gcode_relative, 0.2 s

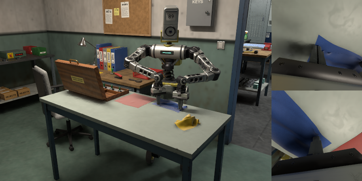R 399 20 14, 0 0 -100, 67 -75 0, 0. L 461 210 24, 0 0 -100, -16 -99 0, 2. Base. Camera 2089 550 680, -88 -37 -30, -39 92 -1

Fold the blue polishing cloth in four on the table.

T2 G91 G1 X8.7 Y-4.4 Z-2.3 A0.0 B0.1 C-1.0 S4.7
